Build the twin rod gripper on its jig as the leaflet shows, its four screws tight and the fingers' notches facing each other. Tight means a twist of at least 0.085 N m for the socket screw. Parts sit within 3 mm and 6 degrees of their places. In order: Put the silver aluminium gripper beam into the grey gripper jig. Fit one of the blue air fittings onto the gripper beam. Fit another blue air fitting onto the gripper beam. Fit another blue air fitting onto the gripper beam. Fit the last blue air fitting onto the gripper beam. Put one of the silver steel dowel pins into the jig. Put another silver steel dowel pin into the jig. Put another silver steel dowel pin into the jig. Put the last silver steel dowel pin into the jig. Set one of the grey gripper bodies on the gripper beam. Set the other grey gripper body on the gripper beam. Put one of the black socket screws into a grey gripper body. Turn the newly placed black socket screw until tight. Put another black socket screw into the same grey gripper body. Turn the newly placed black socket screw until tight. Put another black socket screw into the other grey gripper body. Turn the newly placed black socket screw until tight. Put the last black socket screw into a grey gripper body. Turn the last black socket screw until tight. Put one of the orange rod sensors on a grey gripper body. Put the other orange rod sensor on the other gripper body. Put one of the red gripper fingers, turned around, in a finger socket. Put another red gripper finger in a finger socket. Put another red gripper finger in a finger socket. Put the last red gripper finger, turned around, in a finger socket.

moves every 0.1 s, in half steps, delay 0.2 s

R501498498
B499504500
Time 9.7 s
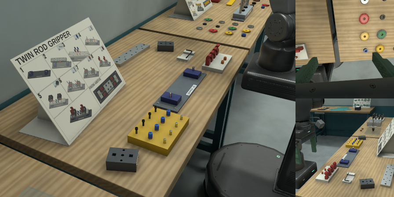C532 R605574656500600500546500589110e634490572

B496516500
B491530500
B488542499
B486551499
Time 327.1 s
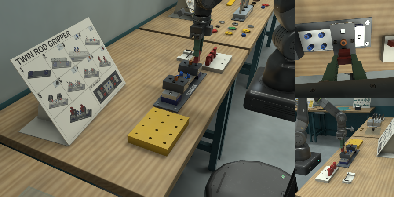C532 R554620529500600500545500589025e611491512

R502506501
R502508501
R500506500
hold
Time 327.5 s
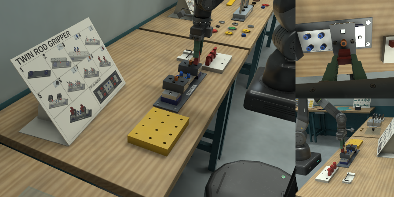C532 R554621528500600500545500589025e610491512

hold
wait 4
R500496500
hold
hold
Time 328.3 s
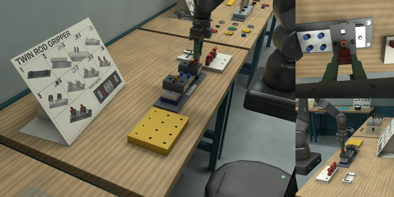C532 R553622528500600500545500589025e610491512

R502500501
hold
R502506501
R500512500
R500514500
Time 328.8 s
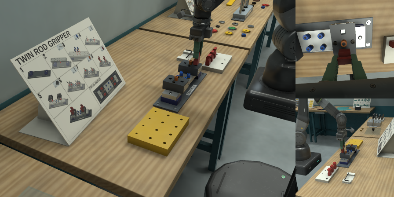C532 R554622528500600500545500589025e610491512

R502514501
R502520501
R500524500
hold
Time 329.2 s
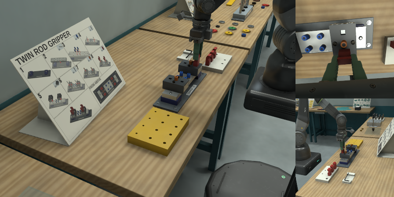C532 R554623528500600500545500589025e608492512

hold
R502514501
R502506501
R502500501
R502496501
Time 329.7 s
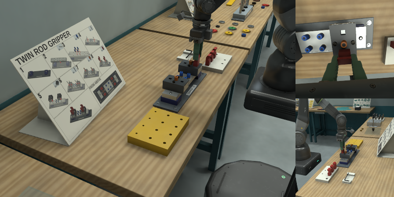C532 R554623528499600500545500589025e608492512

R500494500
hold
hold
R502494501500500500510
R502494501500500500509
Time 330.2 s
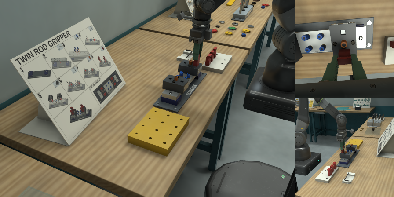C532 R553623528500600500545500589025e609492512

hold
hold
hold
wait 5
R500490500
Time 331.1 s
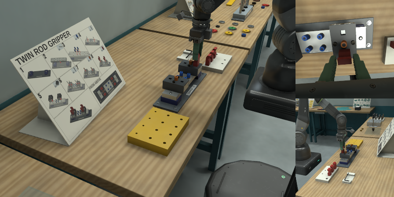C532 R553623528500600500545500589034e609492512

R500472500
R506462508
R516466522
R527482545
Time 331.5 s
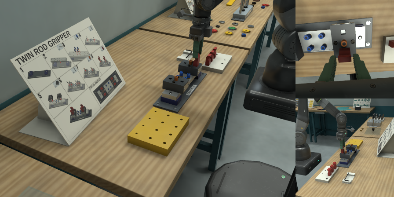C532 R553619528500600500545500589034e612491512

R543506572
R553526590
R556540596
R551550590
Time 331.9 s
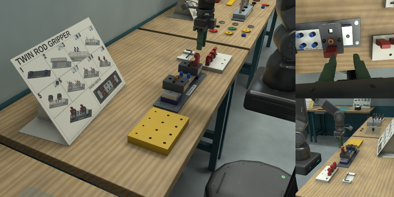C532 R561617541500600500545501589034e617490516

R546558580
R535558559
R519554532
R507546511
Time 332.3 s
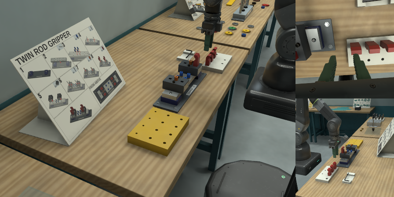C532 R571626558500600499545501589034e610492523

R502538501
R503524499
R502510501
hold
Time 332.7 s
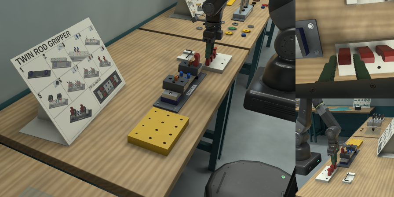C532 R573638562500600500545500589034e600496530

hold
hold
R501498498500500500466
hold
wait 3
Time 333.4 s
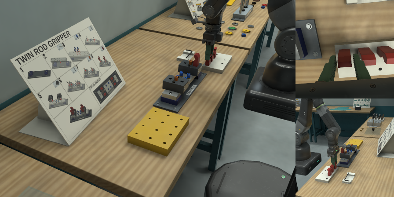C532 R573638562500600500545500589033e599496530

hold
R500490500
R500472500
R491452489
R474438472
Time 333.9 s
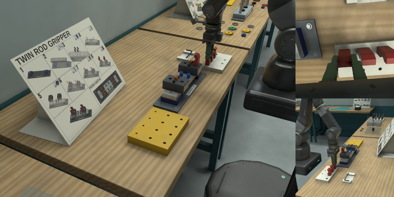C532 R573637562500600500545500589025e602495529

R453434452
R435436437
R425444429
R420452426
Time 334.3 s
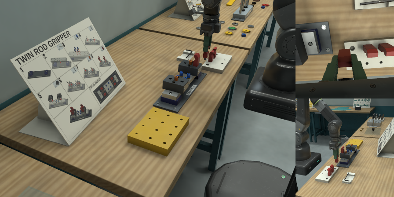C532 R567625556500600500545500589025e610492522

R424468427
R434486435
R451508453
R474526476
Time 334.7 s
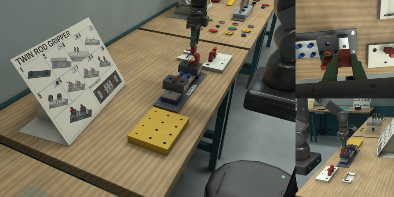C532 R548614539500600501545499589025e609492514

R492528493
hold
hold
hold
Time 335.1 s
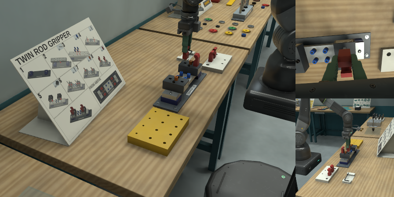C532 R543619534500600500545500589025e604493514

hold
R502504501
R502506501
R502506501
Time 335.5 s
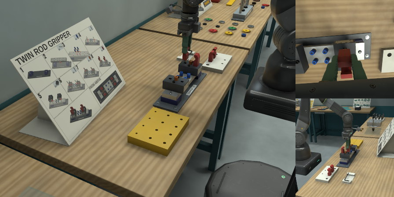C532 R543619534500600500545500589025e603493514

R502506501
R502506501
R500504500
R500504500
